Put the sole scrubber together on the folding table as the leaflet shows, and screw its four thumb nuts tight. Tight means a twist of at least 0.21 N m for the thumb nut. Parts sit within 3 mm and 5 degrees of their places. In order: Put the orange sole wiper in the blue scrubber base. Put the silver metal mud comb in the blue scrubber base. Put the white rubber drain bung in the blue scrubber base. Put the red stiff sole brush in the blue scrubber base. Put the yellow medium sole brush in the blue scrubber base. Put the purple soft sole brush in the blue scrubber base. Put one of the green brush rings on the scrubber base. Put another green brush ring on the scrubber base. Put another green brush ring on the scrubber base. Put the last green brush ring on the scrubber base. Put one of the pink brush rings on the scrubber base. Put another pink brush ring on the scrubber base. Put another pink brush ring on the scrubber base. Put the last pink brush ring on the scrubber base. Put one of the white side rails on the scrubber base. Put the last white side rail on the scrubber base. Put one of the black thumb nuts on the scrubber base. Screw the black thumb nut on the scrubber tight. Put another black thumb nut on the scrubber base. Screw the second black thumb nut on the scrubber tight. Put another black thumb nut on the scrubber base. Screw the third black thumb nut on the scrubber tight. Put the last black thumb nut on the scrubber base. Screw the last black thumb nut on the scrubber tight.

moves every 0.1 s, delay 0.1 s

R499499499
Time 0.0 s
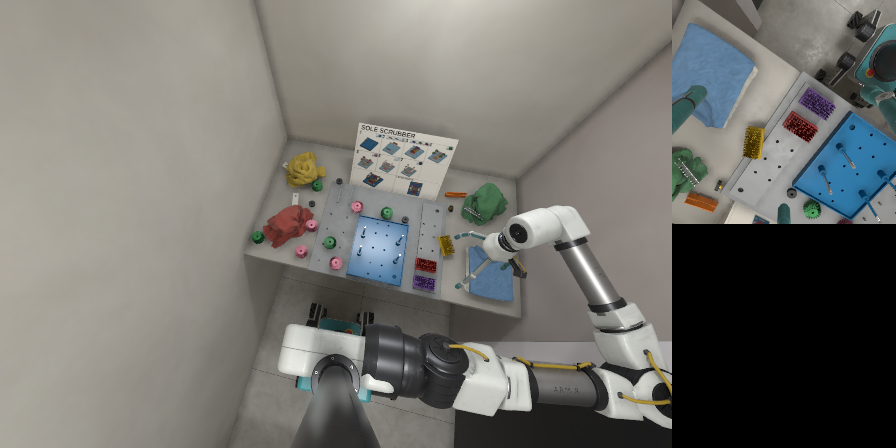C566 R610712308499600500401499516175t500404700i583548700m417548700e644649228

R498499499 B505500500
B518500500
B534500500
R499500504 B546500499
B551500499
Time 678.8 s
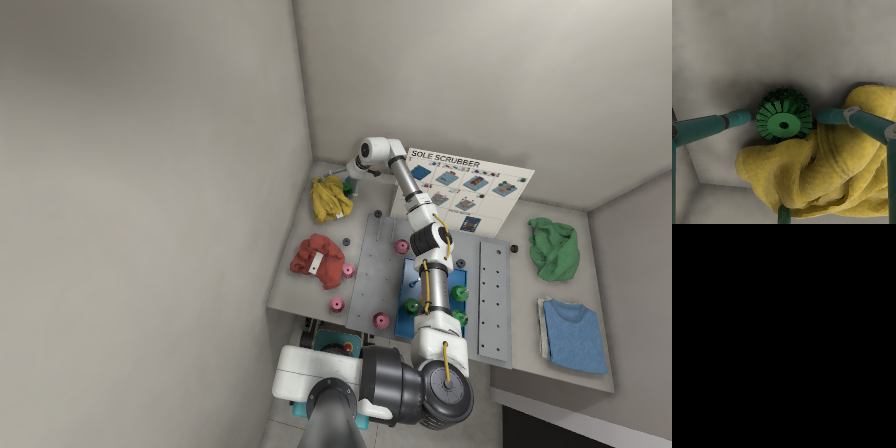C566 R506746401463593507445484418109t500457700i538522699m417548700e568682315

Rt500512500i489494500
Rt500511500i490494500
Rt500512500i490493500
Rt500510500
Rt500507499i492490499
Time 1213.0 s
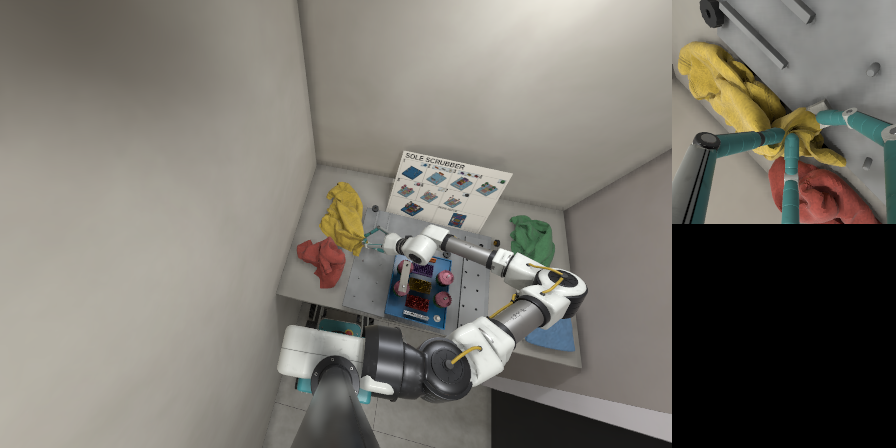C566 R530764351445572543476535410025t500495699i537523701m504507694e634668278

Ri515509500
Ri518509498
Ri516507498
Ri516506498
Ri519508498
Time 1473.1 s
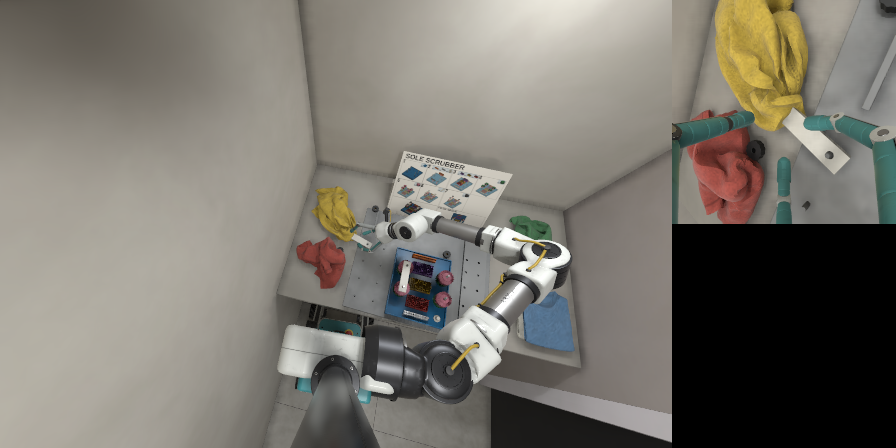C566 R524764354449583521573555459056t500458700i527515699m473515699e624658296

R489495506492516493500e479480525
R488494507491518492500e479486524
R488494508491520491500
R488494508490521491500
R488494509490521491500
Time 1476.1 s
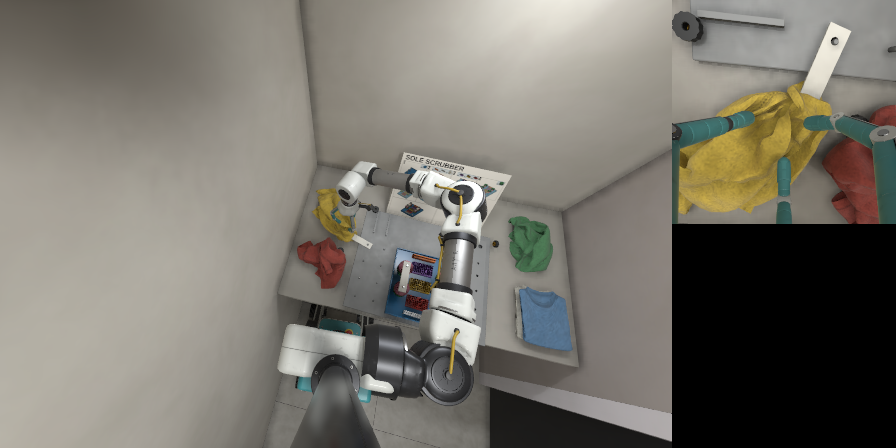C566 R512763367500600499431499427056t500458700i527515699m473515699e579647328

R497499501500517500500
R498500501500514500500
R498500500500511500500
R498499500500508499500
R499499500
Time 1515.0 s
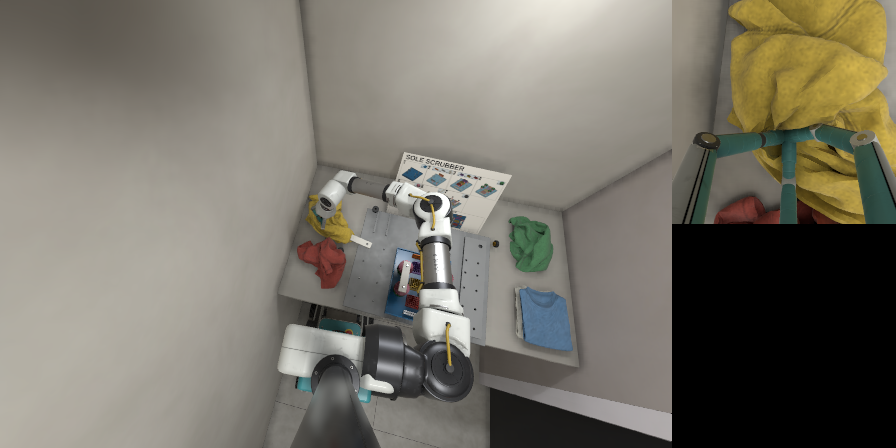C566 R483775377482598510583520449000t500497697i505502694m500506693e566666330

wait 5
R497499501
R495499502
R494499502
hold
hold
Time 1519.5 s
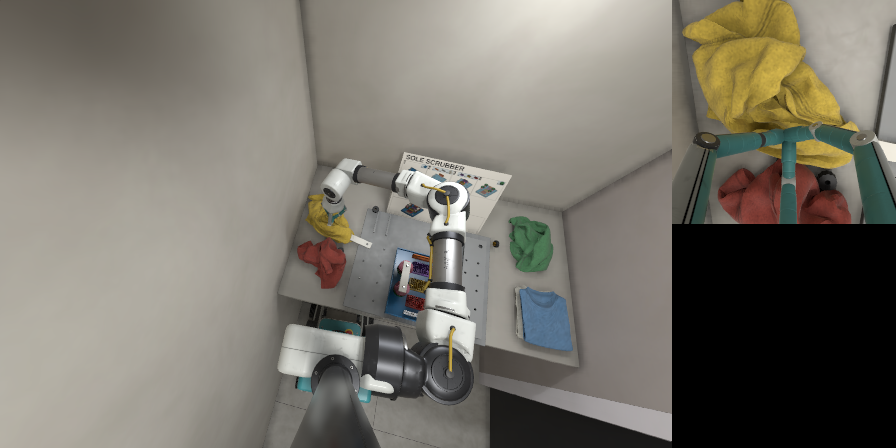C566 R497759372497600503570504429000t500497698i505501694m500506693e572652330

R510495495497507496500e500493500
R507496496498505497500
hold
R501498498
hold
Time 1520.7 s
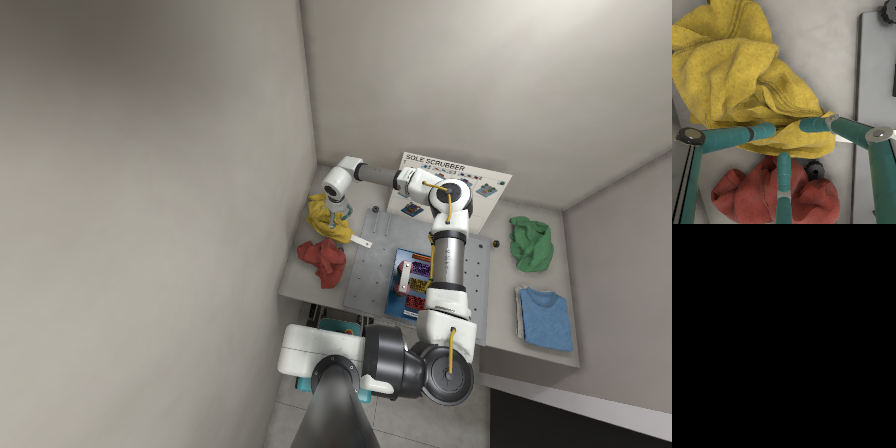C566 R501757370501600500565499424040t500479699i526515699m476514699e572649330

Rt500483500i507504500
Rt500491500
hold
hold
R499501499500498500500
R498504499500495500500
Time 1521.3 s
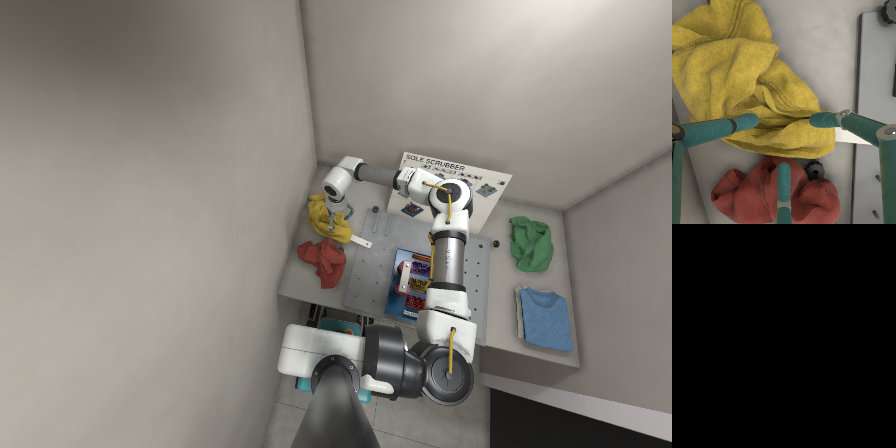C566 R501757370501600500565499424062t500463699i533519699m467519699e572649330

R498507499500492500500
R498510500500490500500
R497511500500488500500
R497513501500486500500
R496513501500485500500
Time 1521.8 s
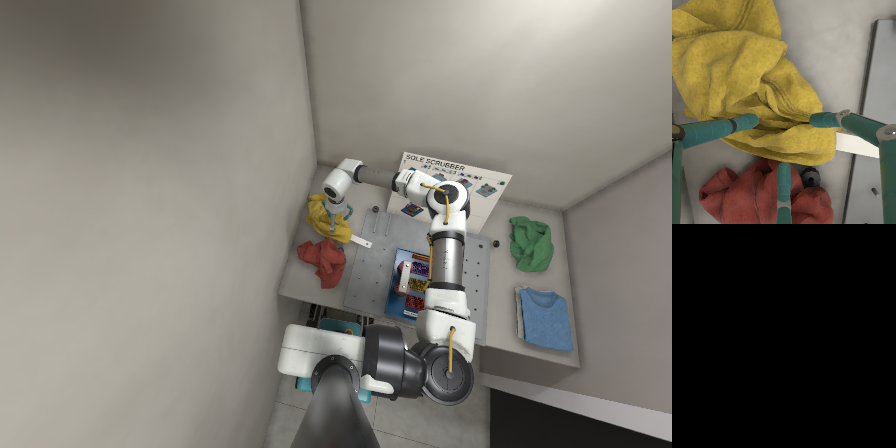C566 R501761370501600500574499433062t500463699i533519699m467519699e572651330

R496515501500485500500
R497518500500487500500
R498521499500491500500
R499521499
R500520499
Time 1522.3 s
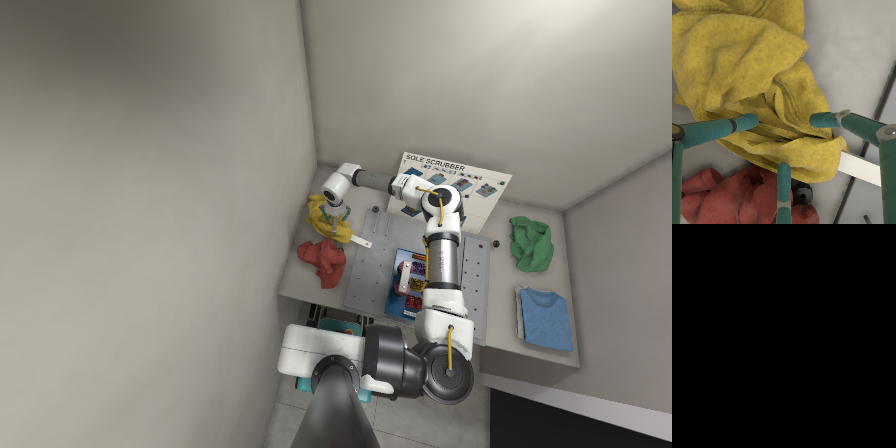C566 R500768371501600499585499447062t500463699i533519699m467519699e570656331

R500517499
R500515499
R499511499
R499508500
hold
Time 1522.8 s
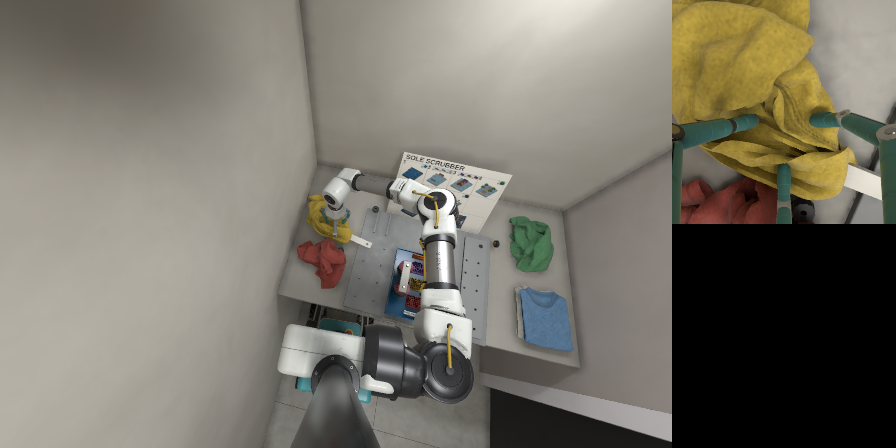C566 R500775371501600499585499447062t500463699i533519699m467519699e568661330

R499502499
hold
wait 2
R499501499
R500503499
R500504499
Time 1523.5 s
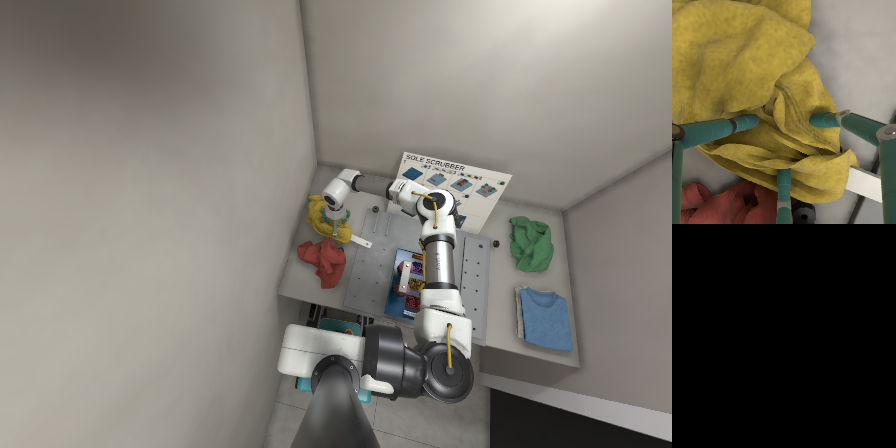C566 R500776371500600500585499447062t500463699i533519699m467519699e568662331

R499505499
hold
R499502499
hold
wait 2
Rt500514501i486492501m514492501
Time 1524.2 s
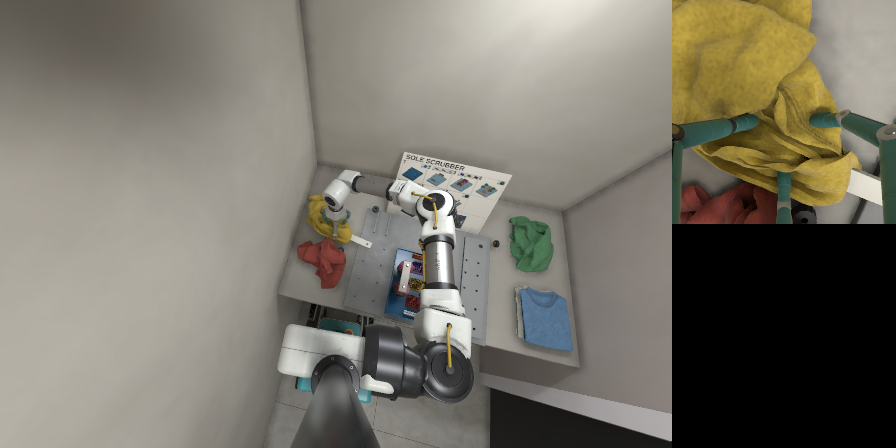C566 R500777371500600500585500447062t500463699i532519699m467519699e568663331

Rt500517500i478487495m522487495
Rt500517499i478487494m522487494
Rt500518497i479488492m521487492
Rt500518497i480489492m520488492
Rt500517497i481489492
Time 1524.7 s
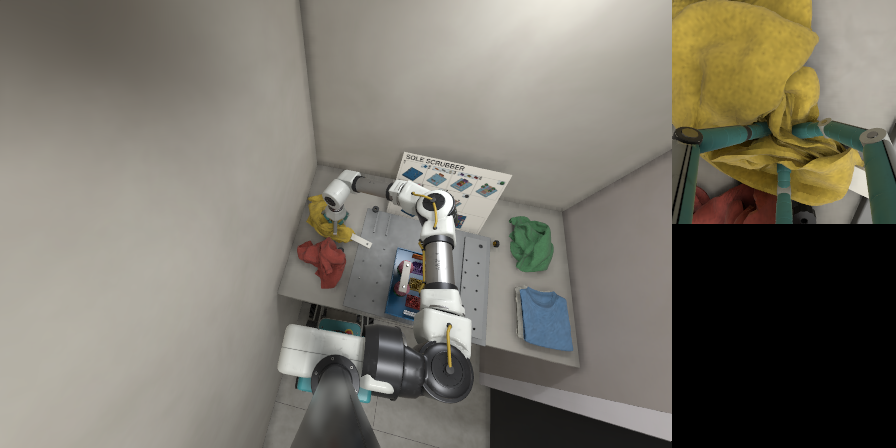C566 R500777371500600500585500447016t500484698i512506695m488507695e568663331

Rt500517496i481490492m519489492
Rt500518496i481490492
Rt500518495
Rt500518495
Rt500518494
hold
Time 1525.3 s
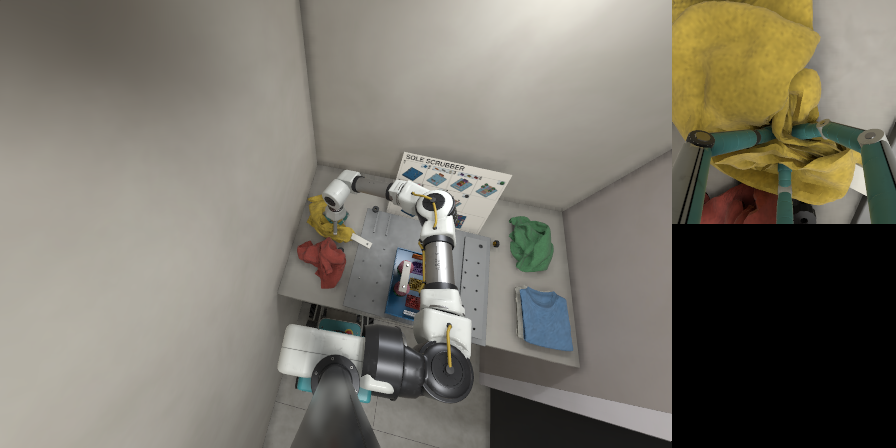C566 R500777371500600500585499447011t500492699i511507695m488508696e568663331

hold
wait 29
R499500499501499501500
R499499498503499504500
R499497496504499507500
R500495495506499509500
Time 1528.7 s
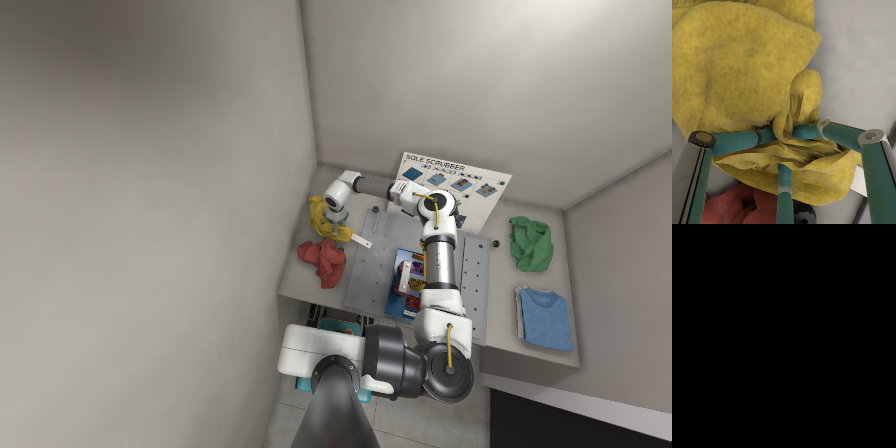C566 R500777370497600502585503448011t500492699i511507695m488508695e571662330

R499495495507499511500t500516495
R498494496507498513500
R498495497508498514500
R498496497508498514500
R498497498508499514500
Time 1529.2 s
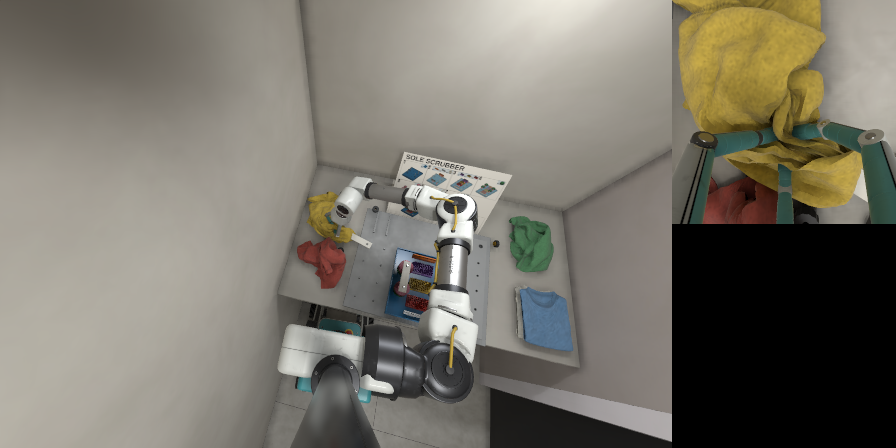C566 R498775370480597512584523451011t500493699i511507695m488508695e583662326

R498498498508499514500
R498498499508499513500e528509485
R498499498507498512500
R497499498506498510500
R497500499505499509500
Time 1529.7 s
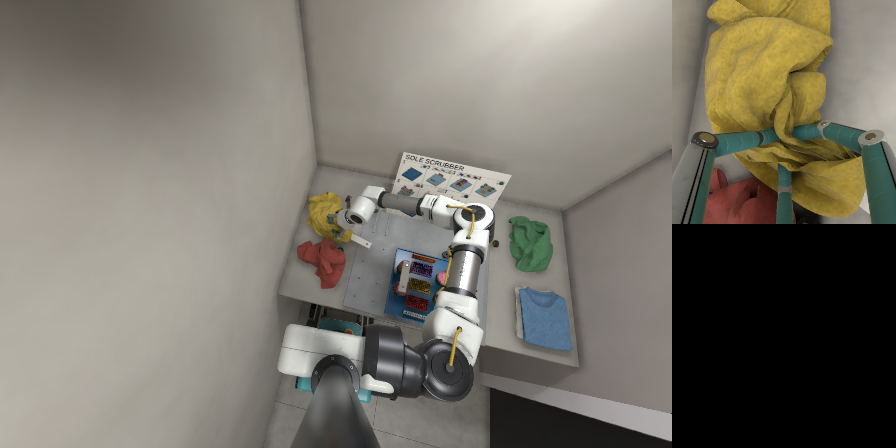C566 R497775370465591520580540455010t500493699i511508695m488508695e592666322

R497499499504499507500
R497499500503500505500
R497499500502500503500
hold
hold
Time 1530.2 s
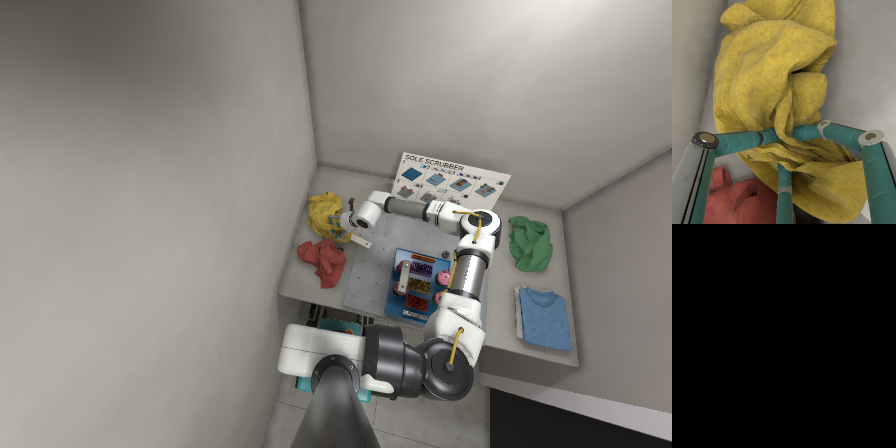C566 R496775370458587524577549458010t500494699i511508695m488508695e597669319

hold
hold
R494499501
R492499502
hold
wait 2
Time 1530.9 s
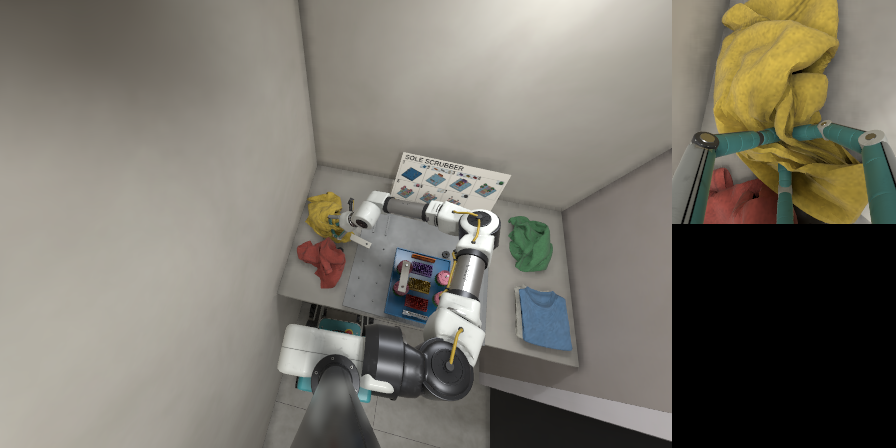C566 R495775371458587524577549458010t500494699i511508695m488509695e596669319

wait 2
R493498503
R492498504
hold
R493499502
hold
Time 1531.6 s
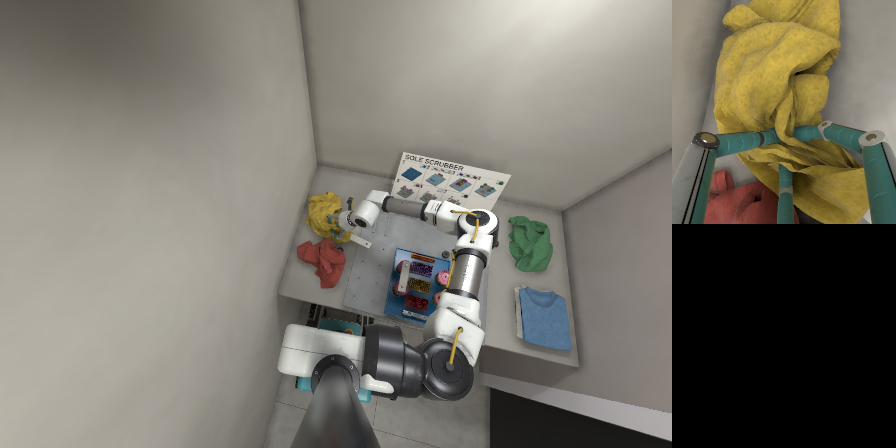C566 R494775372458588524577548458010t500495699i511509695m488510695e595669320

Rm518487492
hold
Rm518487493
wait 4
R492498502
R490498503
R490498503
hold
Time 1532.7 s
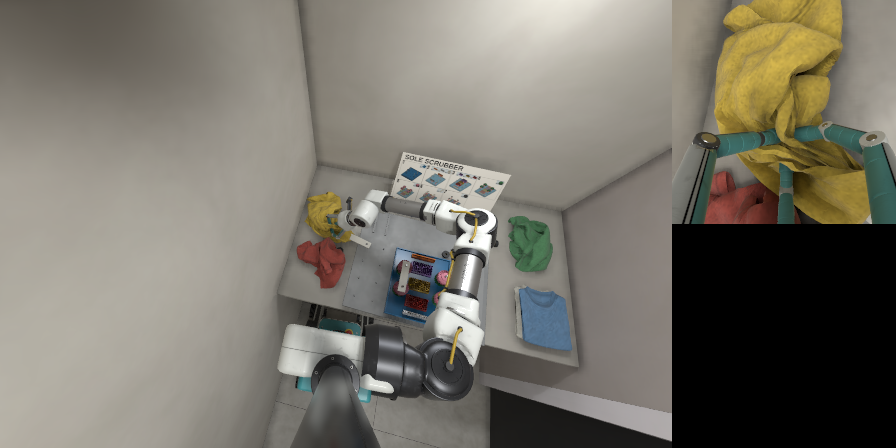C566 R493775372458588524577548458010t500496699i510510695m488511695e594669320

hold
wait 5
R491499503
R489499504
hold
Ri483485492
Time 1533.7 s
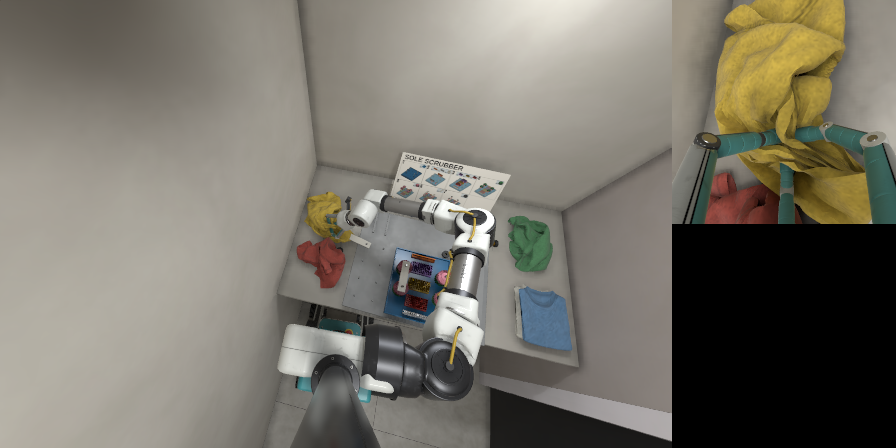C566 R492776372458588524577548458011t500496699i510511695m488511696e593669321

Rm518485492
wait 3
Rm517485493
hold
hold
R490498503
R488498504
R488498504
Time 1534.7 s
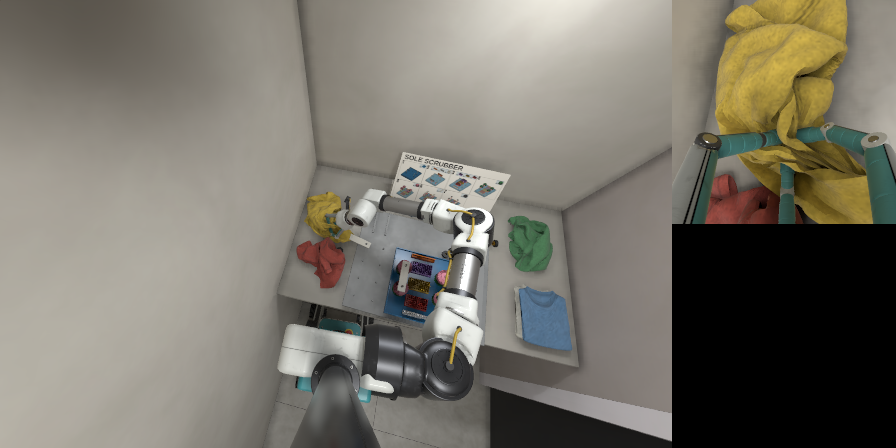C566 R491776373458588524577548458011t500498698i510513695m487512696e591669321

hold
hold
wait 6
R489498503
R487498504
R487498504
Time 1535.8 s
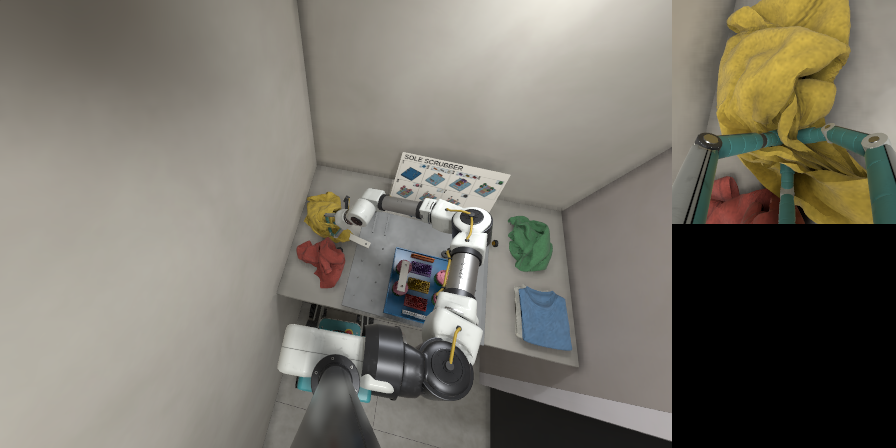C566 R491776373458588524577548458011t500498698i510513695m487512696e590670322

R488498504m517485493
hold
hold
hold
hold
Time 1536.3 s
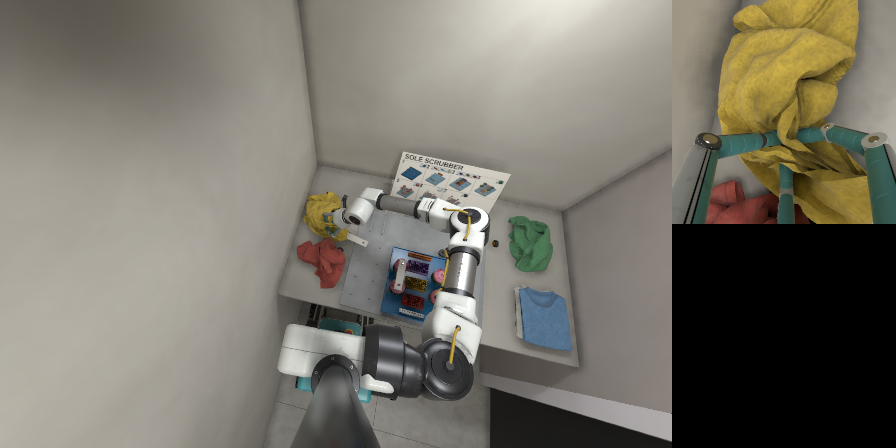C566 R489775374458587524577548458011t500498698i510512695m487511696e590670322

hold
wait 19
R496499499501499501500
R498499498
R500499496500498501500
R502500494500498500500m518487492
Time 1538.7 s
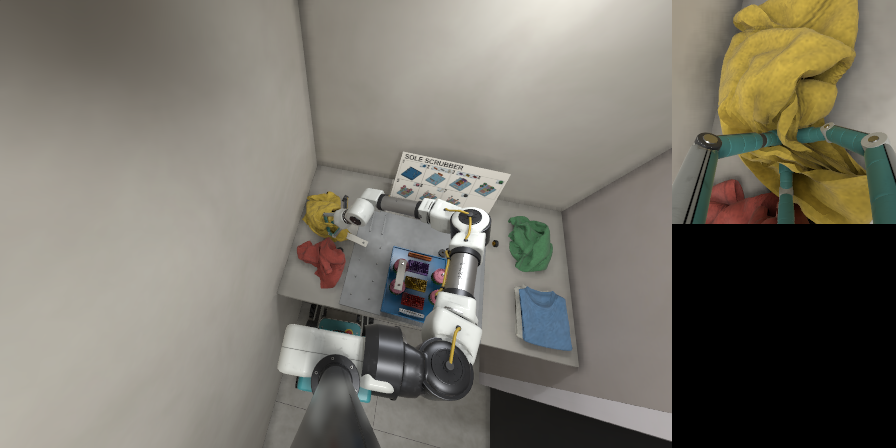C566 R490775374457587524577549459010t500498698i510512695m487510696e592670321

R504500492500497500500e509499496
R505500490500497500500
R506500490500497500500
R506500490500497500500
R505500491500497500500i482486492m519489493
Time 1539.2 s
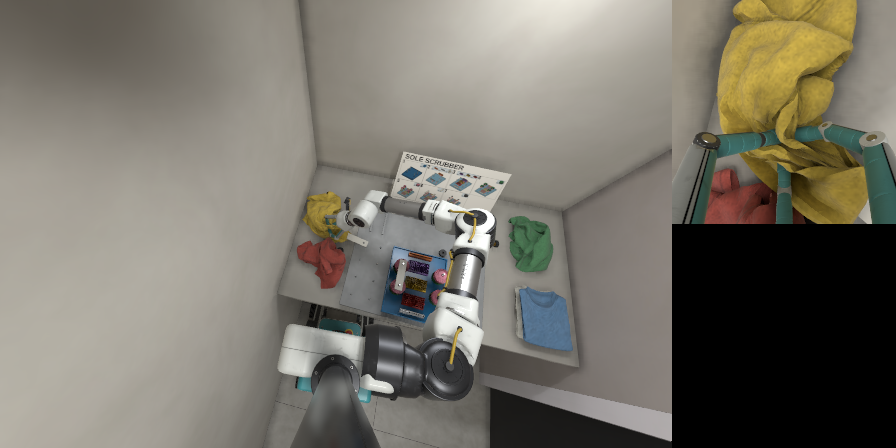C566 R492775370456587523578549462009t500496698i510509695m487508695e595669319

R503500492
R503500494m519489492
R502500496500499500500m520489492
R502500497
hold
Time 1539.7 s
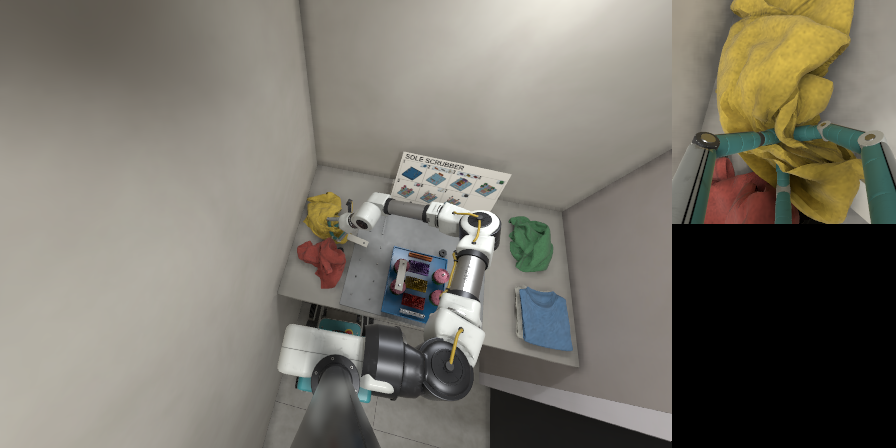C566 R494775368455587521579550464009t500495699i510508696m487506696e598669318

hold
R499499499
hold
hold
hold
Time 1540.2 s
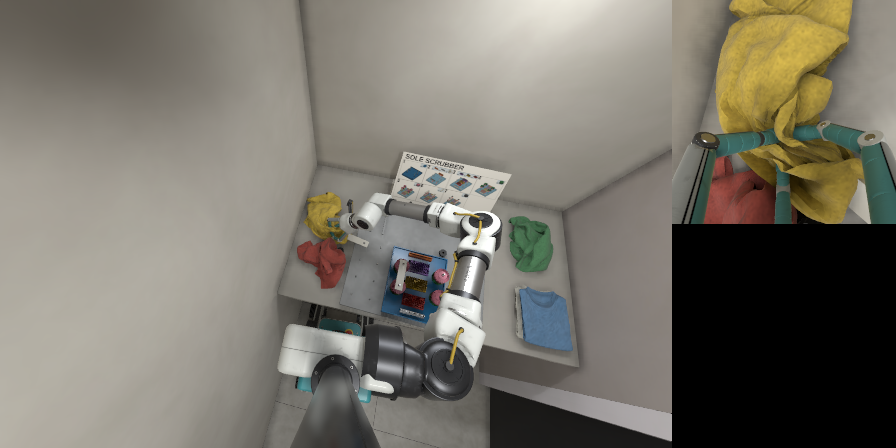C566 R495775368455587521579550464009t500495699i510508696m487506696e598669318

hold
hold
hold
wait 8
R460498517
R427497532
